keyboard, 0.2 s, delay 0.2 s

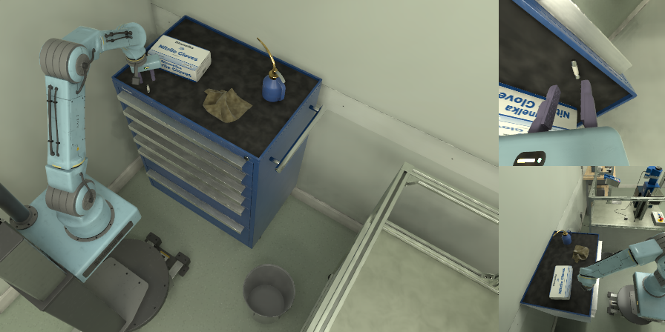R -367 1073 1047, 0 100 0, -95 0 -31, 34. Base. Camera 2095, 2 85 53, 100 -2 0

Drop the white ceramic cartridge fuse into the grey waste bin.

> d1 f17 e1
